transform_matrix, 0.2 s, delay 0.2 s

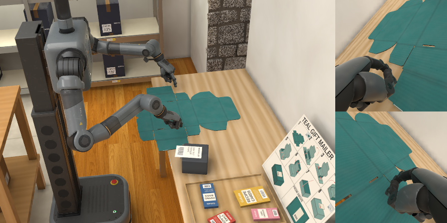R 479 -167 843, -2 -1 -100, 95 32 -3, 0, tips 36 78 95, 29 109 121, 6 40 65, -13 38 59. L 511 294 838, -7 0 -100, -87 49 6, 0, tips 35 -77 95, 29 -109 121, 6 -40 65, -13 -37 59. Base. Camera 320 -1680 2021, 8 81 -57, 99 -12 -3
right matrix: -0.318 0.948 -0.024 0.479 0.948 0.318 -0.010 -0.167 -0.001 -0.026 -1.000 0.843; gripper: 0.000; thumb: 0.036 0.078 0.095; index: 0.029 0.109 0.121; middle: 0.006 0.040 0.065; ring: -0.013 0.038 0.059
left matrix: -0.491 -0.868 -0.074 0.511 -0.870 0.492 -0.003 0.294 0.039 0.063 -0.997 0.838; gripper: 0.000; thumb: 0.035 -0.077 0.095; index: 0.029 -0.109 0.121; middle: 0.006 -0.040 0.065; ring: -0.013 -0.037 0.059
base: 0.000 0.000 0.000

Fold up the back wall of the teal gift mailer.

right matrix: -0.253 0.955 0.153 0.451 0.968 0.250 0.036 -0.069 -0.004 0.157 -0.988 0.829; ring: -0.013 0.037 0.060
left matrix: -0.701 -0.713 0.022 0.531 -0.709 0.693 -0.126 0.306 0.074 -0.104 -0.992 0.838; thumb: 0.035 -0.078 0.094; ring: -0.013 -0.037 0.060
